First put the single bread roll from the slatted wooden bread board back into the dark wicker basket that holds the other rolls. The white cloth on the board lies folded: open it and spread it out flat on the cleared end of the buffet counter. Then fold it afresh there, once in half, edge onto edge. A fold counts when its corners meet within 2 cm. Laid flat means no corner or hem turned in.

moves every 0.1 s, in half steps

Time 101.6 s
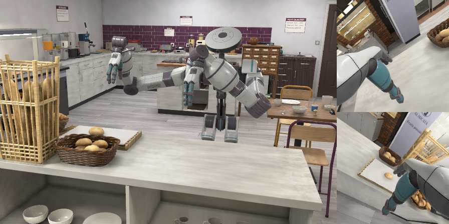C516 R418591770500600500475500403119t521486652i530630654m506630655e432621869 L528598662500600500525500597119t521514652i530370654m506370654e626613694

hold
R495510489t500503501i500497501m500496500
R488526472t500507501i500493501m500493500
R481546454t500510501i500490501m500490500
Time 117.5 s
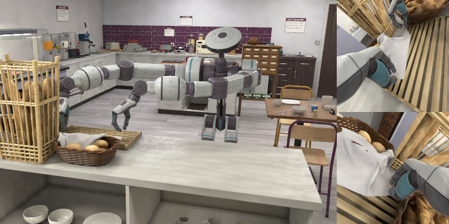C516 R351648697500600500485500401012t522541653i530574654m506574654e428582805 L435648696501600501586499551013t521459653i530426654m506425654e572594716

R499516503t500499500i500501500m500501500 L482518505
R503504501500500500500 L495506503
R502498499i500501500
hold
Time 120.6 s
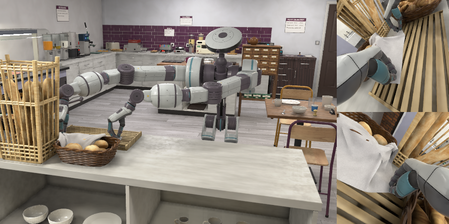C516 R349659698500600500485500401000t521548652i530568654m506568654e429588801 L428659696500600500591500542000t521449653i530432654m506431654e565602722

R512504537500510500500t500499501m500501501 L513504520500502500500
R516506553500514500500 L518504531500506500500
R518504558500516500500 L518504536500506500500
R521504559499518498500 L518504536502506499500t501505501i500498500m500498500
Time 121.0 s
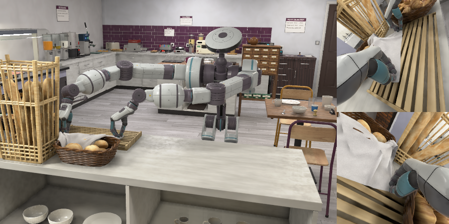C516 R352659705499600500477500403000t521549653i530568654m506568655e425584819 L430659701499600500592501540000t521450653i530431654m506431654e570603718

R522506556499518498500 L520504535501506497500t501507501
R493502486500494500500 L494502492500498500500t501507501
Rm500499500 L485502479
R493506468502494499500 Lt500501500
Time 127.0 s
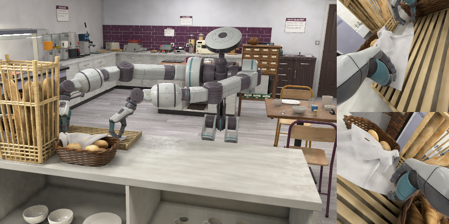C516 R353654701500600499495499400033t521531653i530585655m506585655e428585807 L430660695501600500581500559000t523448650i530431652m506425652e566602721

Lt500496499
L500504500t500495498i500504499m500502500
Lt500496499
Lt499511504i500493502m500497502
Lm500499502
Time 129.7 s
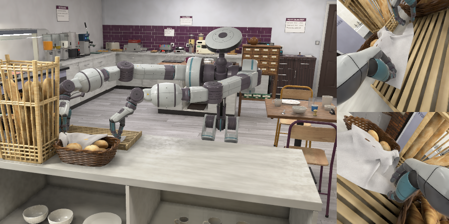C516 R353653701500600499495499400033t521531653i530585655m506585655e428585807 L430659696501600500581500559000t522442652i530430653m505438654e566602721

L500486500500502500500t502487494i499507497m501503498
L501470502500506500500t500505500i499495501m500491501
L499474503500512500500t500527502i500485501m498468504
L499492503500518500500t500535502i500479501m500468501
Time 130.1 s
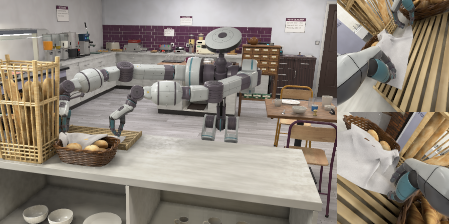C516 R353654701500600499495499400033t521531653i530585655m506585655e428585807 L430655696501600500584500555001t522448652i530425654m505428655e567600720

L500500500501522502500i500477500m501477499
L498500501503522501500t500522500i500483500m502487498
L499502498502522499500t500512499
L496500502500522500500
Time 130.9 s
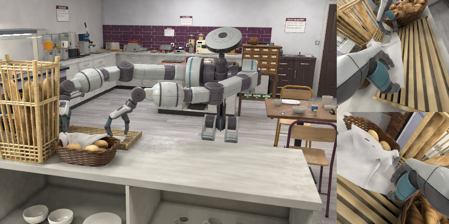C516 R353653701500600499495499400033t521531653i530585655m506585655e428585807 L429655697500600500596500526064t522484653i530400655m506400655e567602720

L498500501501520502500
L498500501501514502500
L498498501502508499500
L500500500
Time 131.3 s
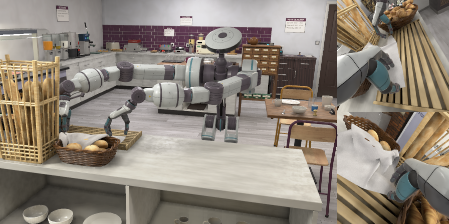C516 R353653701500600499495499400033t521531653i530585655m506585655e428585807 L429655697500600500599500513064t522484653i530400655m506400655e566602721

L500500500500500500500
hold
L500500500
L500502500
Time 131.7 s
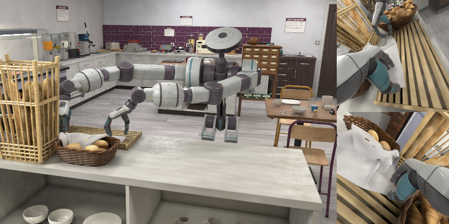C516 R353653701500600499495499400033t521531653i530585655m506585655e428585807 L429655697500600500599500513064t522484653i530400655m506400655e566602721

L500510500
L500518500
L500520500
L500518500
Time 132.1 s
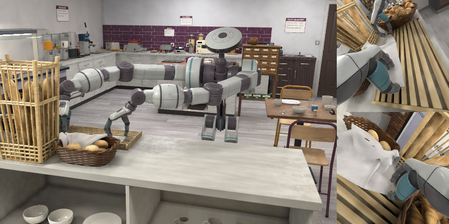C516 R353653701500600499495499400033t521531653i530585655m506585655e428585807 L429657697500600500599500513064t522484653i530400655m506400655e566604721

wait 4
L500504500
Lm499500500
Lm499499500
hold
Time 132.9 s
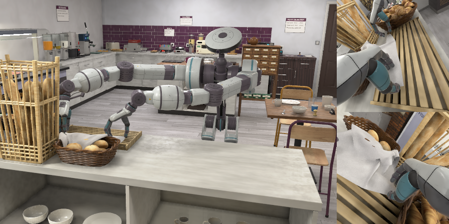C516 R353653701500600499495499400033t521531653i530585655m506585655e428585807 L429659697499600500599500513064t522484653i530400655m505400654e566605721

L500504500t500498500m501500500
Lt500492500i500505500m500502500
Lt501485499i500509499m500505499
Lt501480498i500513499m500507499
L500504500499502498500t501483497i500513498m500507499
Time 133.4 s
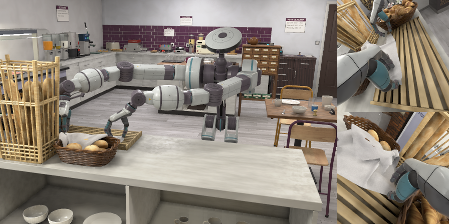C516 R353654701500600499495499400033t521531653i530585655m506585655e428585807 L429659697499600500599501514047t522472652i529404654m506404653e566605721

L501504502t500493499i500509499m500505500
Lt500497500i500509499m500505500
Lt499505502i500503501m500502501
Lt499503501i501504500m500502500
Lt499508502i501500501m500500501
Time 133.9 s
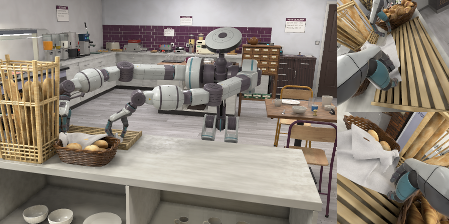C516 R353653701500600499495499400033t521531653i530585655m506585655e428585807 L429659697500600500599500513035t522466652i529410654m506410654e566605721

Lt499502501i501503500m500502501
Lt500498500i500506499m500503500
Lt500491498i500510498m500506499
Lt501485496i500514497m500507498
hold
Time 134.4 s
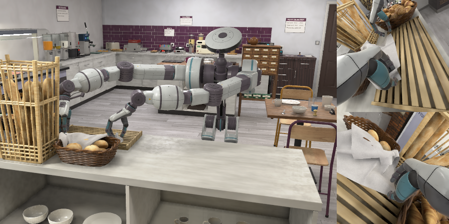C516 R353654701500600499495499400033t521531653i530585655m506585655e428585807 L429659696500600500599500513028t522463652i529414654m506415654e566605722

Lt501490498i501511498m500504499
Lm500503500
Lt500496500i500507499m500503500
L501504502t500497499i500507499m500504500
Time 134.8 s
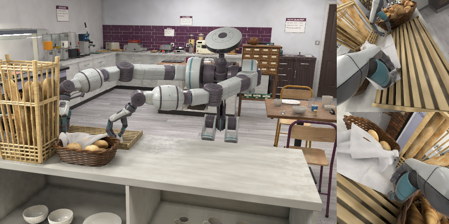C516 R353654701500600499495499400033t521531653i530585655m506585655e428585807 L429659697500600500599500513009t523451649i530423652m506420653e566605722

Lm500504500
Lt500500501i500504500
Lt499505502i500502500m500500501
Lt499507503i501500500
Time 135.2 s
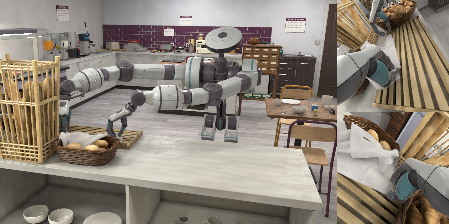C516 R353653701500600499495499400033t521531653i530585655m506585655e428585807 L429659697500600500599500513005t523450649i529425653m506424653e566605722

Lt499506502i501500500
Lt499505502i501499501
Lt499507502i500497501m500498501
Lt499507502
Lm500499501
L499506503
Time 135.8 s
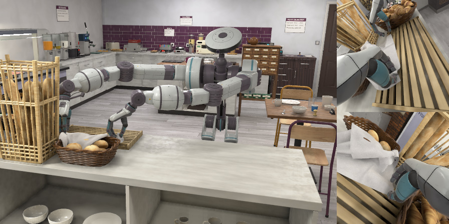C516 R353653701500600499495499400033t521531653i530585655m506585655e428585807 L429659697500600500599500513014t521457652i529423654m506422654e566605722

hold
Lt500501500i500502500m500501500
Lt501495499i500506499m500503499
L501504502t501489497i500509498m500504499
Lt502488496i500510497m500504498
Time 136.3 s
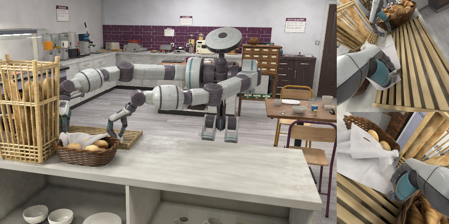C516 R353654701500600499495499400033t521531653i530585655m506585655e428585807 L429659697500600500599500513004t522451650i529426653m506425653e566605722

L501502502t501489497i500510497m500504499
Li500508498
L501502502
Lt501494498i500508498m500502500
Lt501493498i500509497m500503500
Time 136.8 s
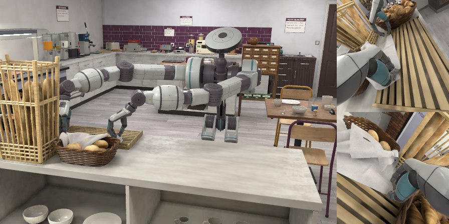C516 R353653701500600499495499400033t521531653i530585655m506585655e428585807 L429659697500600500599500513000t523447650i529428653m506429652e566605721

hold
Lt501492498i500510497
Lt501492497m500502499
Li500511497
Lt501491497
L499502503
Li500511496m500501500
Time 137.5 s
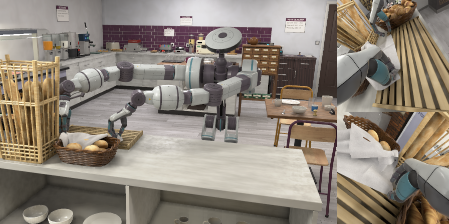C516 R353653701500600499495499400033t521531653i530585655m506585655e428585807 L429659696500600500599500513000t522447650i529428654m506433652e566605721

L499504503
Lt501490496
Li500512496m500501500
hold
hold
hold
Lm500501500
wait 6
R502488504t500498500i500502500m500502500 L505488506
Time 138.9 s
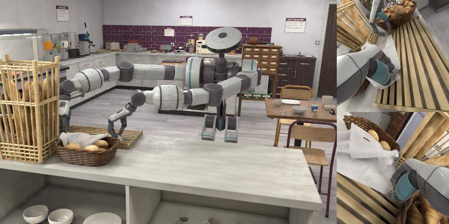C516 R353653701500600499495499400033t521531653i530585655m506585655e428585807 L429659696500600500599500513000t522447650i530429654m506433652e566605722

R507476505t500494500i500505500m500505500 L512472510
R517472511500498500500t500491500i500509500m500508500 L523468515t501492498i500510497
R528478515t500490500i500509500m500509500 L538478521t500498500i500506498m500498501
R531486518 L548488523
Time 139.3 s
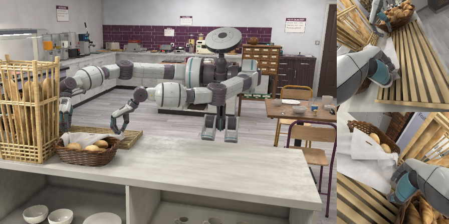C516 R356649703499600500496500400049t521523653i530593655m506593655e426582813 L434654700500600499599500513000t522447651i530429654m506433653e572603716

R531494518 L548494525t501496499i499507498m500500501e558494459
R532496519 L548498525t501494498i499508498m500502500e553494464
R532494519501500497500 L548498527t502492497i499509497m500503499e549494468
R533494521 L549496526t502489496i499511496m500503498
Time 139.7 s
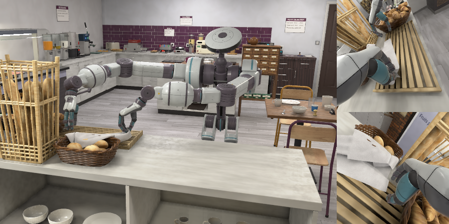C516 R363647707499600500496500400056t521520653i530596655m506596655e425580824 L444653705500600499599500513000t521448651i530430655m506433653e584602708

R534494519 L548496525t502487495i500512495m501503498
R531496516 L542498521
R522498511 L531498518t502489496i500510496
R511500508 L516500510502500499500t502488496i499511496
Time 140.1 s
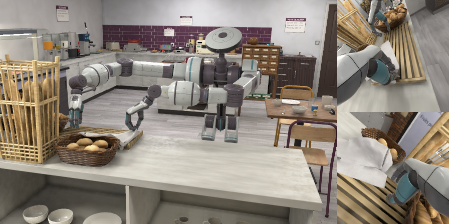C516 R369646710500600500496500400056t521520653i530596655m506596655e424581832 L453652710500600499599500513000t521447651i531431654m506434653e593602703

Lt502493498i499507498m500501500
Lt501497500i499505499m499499501
L500500500
Lm500501500
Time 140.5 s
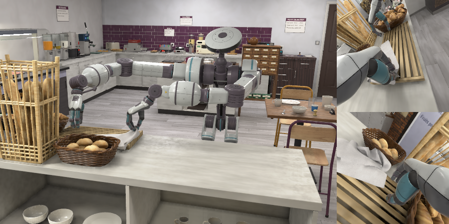C516 R369646711500600500496500400056t521520653i530596655m506596655e424581833 L454652710500600500599500513000t520448652i530431655m506433654e594602702

R500498500 Lt502495499i500506498
hold
R499498498
Li499507498
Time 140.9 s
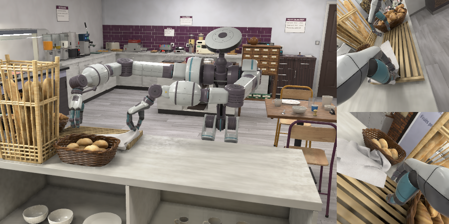C516 R369646710500600500496500400056t521520653i530596655m506596655e424581833 L454652710500600500599500513000t521448652i530431655m506433654e594602702

Lm500502499
hold
hold
R517508489500494500500t501501500i500499500m500499500 Lt502494498
R535516476500488500500
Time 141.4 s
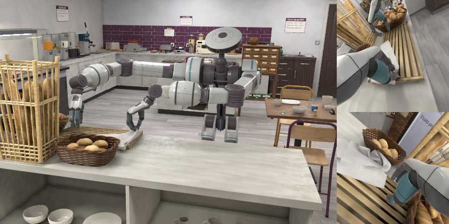C516 R371647710500600500497500400056t521520653i530596655m506596655e424581832 L454652710500600500599500513000t520448652i530431655m506433654e594602702

R549524464500482500500
R552528462500480500500
R541534470500486500500
R527538482500492500500
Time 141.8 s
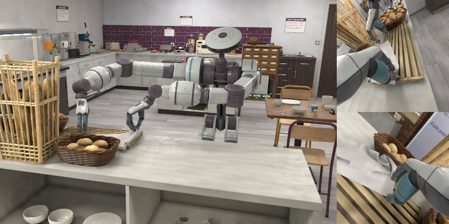C516 R380652702500600500510500400054t522521653i530595655m506595655e425581827 L454652710500600500599500513000t520448652i530431655m506433654e593602703

R513538491
R506534495
R503520496
hold
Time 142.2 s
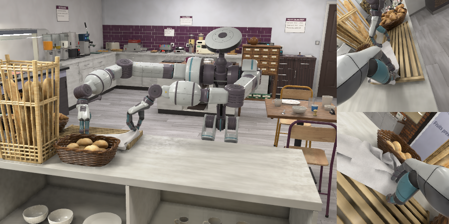C516 R382659701500600500511500401054t522521653i530595655m506595654e425582825 L454652710500600500599500513000t520448652i530431655m506433654e594602702

hold
hold
hold
R500502500
R500504500
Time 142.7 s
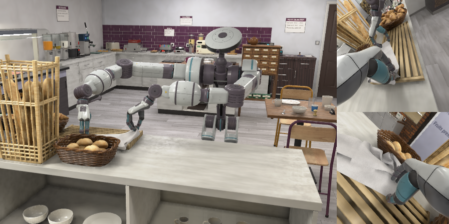C516 R382659701500600500511500401054t522521653i530595655m506595654e425582825 L454652710500600500599500513000t520448652i530431655m506433654e594602702

R500504500
R501506502
hold
Rt500506500i500496500m500498500
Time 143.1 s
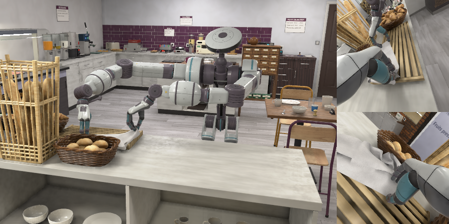C516 R383659701500600500511500401054t522521653i530595655m506595654e425582825 L454652710500600500599500513000t520448652i530431655m506433654e594602702

Rt501513498i500492499m500496499
Rt501520497i500487498m500493499
Rt501518497i500488498m500493499
R498504501t500510498m500494499
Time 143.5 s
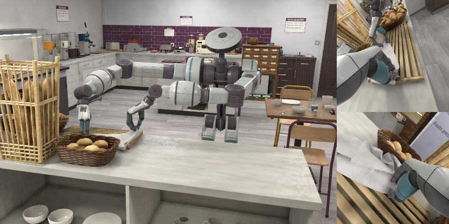C516 R383660701500600500511500401024t523540650i530582653m506588653e425582825 L454652710500600500599500513000t520448652i530431655m506433654e594602702

R498504501t500500501i500498500m500496500
Rt499495502i500501501
R500504500t499494502i500502501m500499501
Rt499493502i500503501
R498506501t499492502i500503501m500500501
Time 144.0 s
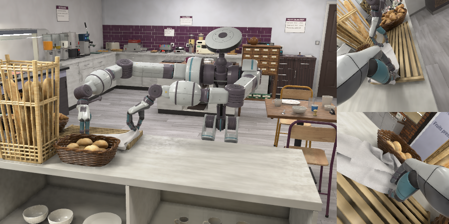C516 R383659701500600500511500401025t522538652i530582653m506585653e425582825 L454652710500600500599500513000t520448652i530431655m506433654e594602702

Rm500500501
hold
Rt500494501i500502501m500502501
Rt500493501i500503501m500503501
R498506501i500503500m500503500
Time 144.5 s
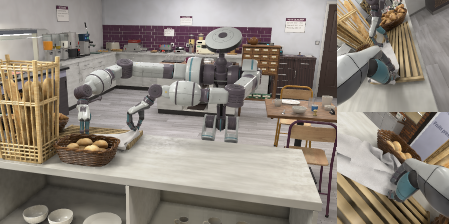C516 R383659701500600500511500401032t522533653i530585655m506585654e425582825 L454652710500600500599500513000t520448652i530431655m506433654e594602702

Rt500495500i500503500m500504500
Rt500498500i500504500
Rm500503501
Rm500503501
Rt500502500i500500501m500499501
Rt500507499i500497500m500499500
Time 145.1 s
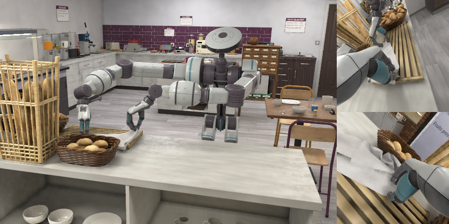C516 R382659701500600500511500401038t521528653i530586654m506587654e425582825 L454652710500600500599500513000t520448652i530431655m506433654e594602702

R500506500t501514497i500493498m500497499
Rt501518496i500489498m500494499
Rt501517496i500491498
Rt501511498i500493499
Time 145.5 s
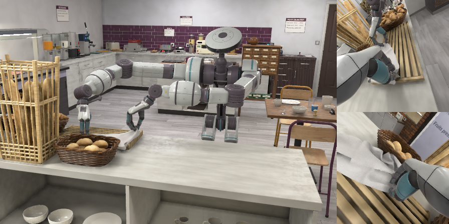C516 R383660701500600500511500401014t522545650i530576653m506583653e425582825 L454652710500600500599500513000t520448652i530431655m506433654e594602702

Rt501506499i500495499m500495499
Rt500504499i500496499m500496499
R500504500t500503500m500496500
R500504500t499499501i500500501
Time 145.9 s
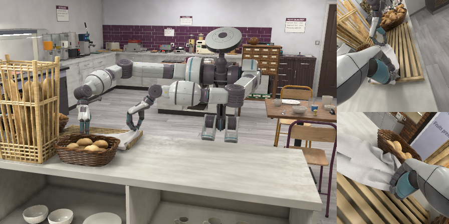C516 R383660701500600500511500401002t523551649i530571651m506577652e425582825 L454652710500600500599500513000t520448652i530431655m506433654e594602702

Rt499495502i500502501m500500501
Rt499494502i500503502m500500501
R498506501t499494502i500504502
Rt499492503i500505502m500501501
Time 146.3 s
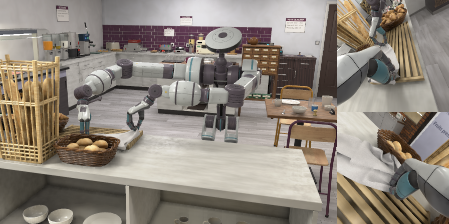C516 R383660701500600500511500401007t522547650i530572652m506577653e425582825 L454652710500600500599500513000t520448652i530431655m506433654e594602702

R500506500t500494502
Rm500500501
hold
Rt500495501
hold
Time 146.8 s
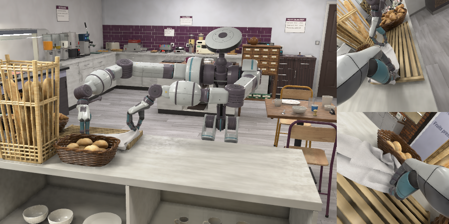C516 R383659701500600500511500401012t522544652i530574653m506577654e425582825 L454652710500600500599500513000t520448652i530431655m506433654e594602702

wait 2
Rt500500501i500500501
R499506498t501504500i500497500m500498499
R499506494t501510497i500494498m500496498
R501506493t502515495i500491497m500494498
R501504493
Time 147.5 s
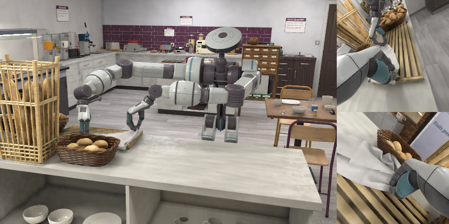C516 R383660700500600500511500401000t523551650i530569652m506574653e425582824 L454652710500600500599500513000t520448652i530431655m506433654e593602702

R501502493i500495499m500497499
R501502493
R501502493t501507498m500498500
R500504496t501508498i499494498
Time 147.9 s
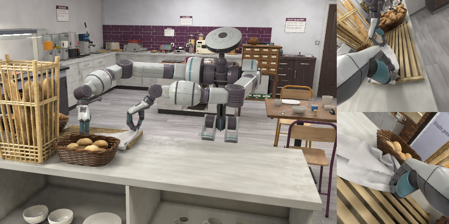C516 R383660698500600500511500401000t522553649i530568652m506571652e425582822 L454652710500600500599500513000t520448652i530431655m506433654e594602702

hold
Rt501507498i500495499m500498500
hold
Ri500494498
Rt502508497i499493497m500498499
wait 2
Ri500493498
hold
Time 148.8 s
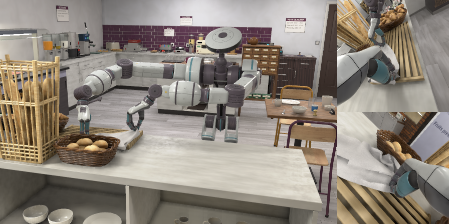C516 R383660698500600500511500401000t521554650i529567653m506568652e425582822 L454652710500600500599500513000t520448652i530431655m506433654e594602702

hold
hold
R500488504
R502476508
R502468508
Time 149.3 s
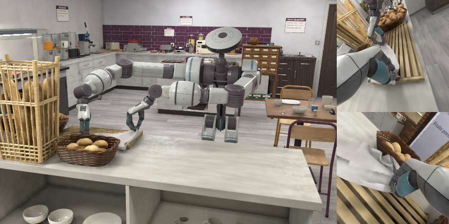C516 R383658699500600500511500401000t521554650i530567653m506568652e425581824 L454652710500600500599500513000t520448652i530431655m506433654e594602702

R502470508
R500480504
hold
hold
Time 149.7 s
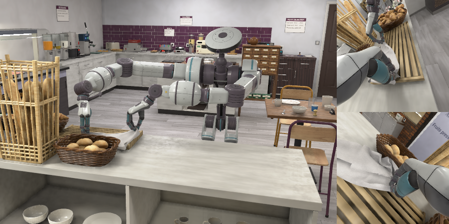C516 R383653700500600500511500401000t521554650i530567653m506568652e425580825 L454652710500600500599500513000t520448652i530431655m506433654e594602702

hold
hold
hold
R502500499
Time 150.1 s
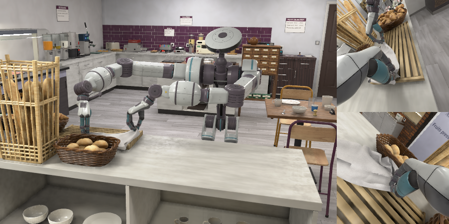C516 R383653700500600500511500401000t521554650i530567653m506568652e425580825 L454652710500600500599500513000t520448652i530431655m506433654e594602702

hold
hold
hold
hold
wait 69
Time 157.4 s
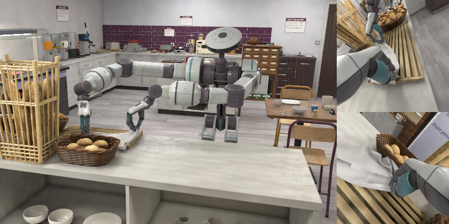C516 R383653700500600500511500401000t521555650i530567653m506568652e425580825 L454652710500600500599500513000t520448652i530431655m506433653e594602702

hold
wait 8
R505498513494504501500 L504498500494500501500
R508494529487510500500 L508494498488502504500
R511490548482516500500 L513490498484504504500
